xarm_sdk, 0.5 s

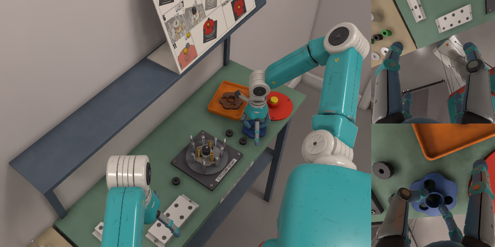R 240 -570 26, -1 0 -100, -97 -24 1, 28, tips 0 -19 122, 86 0 117, 0 22 122, -86 0 117. L 419 16 322, 0 0 -100, 0 -100 0, 126, tips 0 73 123, 73 0 123, 0 -73 123, -73 0 123. Camera 197 328 1100, 21 -61 -77, -96 -27 -5
right.set_servo_cartesian([240.5, -570.5, 26.3, 179.5, 0.3, -76.0])
right.set_gripper_position(190)
right.move_thumb(0.0, -19.2, 121.6)
right.move_index(85.9, 0.0, 116.7)
right.move_middle(0.0, 22.4, 121.9)
right.move_ring(-85.6, 0.0, 117.0)
left.set_servo_cartesian([418.8, 16.3, 322.4, -180.0, 0.1, 0.0])
left.set_gripper_position(850)
left.move_thumb(0.0, 72.7, 123.1)
left.move_index(72.8, 0.0, 123.1)
left.move_middle(0.0, -72.8, 123.1)
left.move_ring(-72.8, 0.0, 123.1)

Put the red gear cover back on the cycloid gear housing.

right.set_servo_cartesian([282.6, -521.9, 103.3, 179.7, 0.5, -63.5])
right.set_gripper_position(90)
right.move_thumb(0.0, 4.2, 106.7)
right.move_index(80.0, 0.0, 120.3)
right.move_middle(0.0, -11.2, 99.2)
right.move_ring(-82.9, 0.0, 118.9)
left.set_servo_cartesian([418.7, 17.0, 322.5, -180.0, 0.1, 0.0])
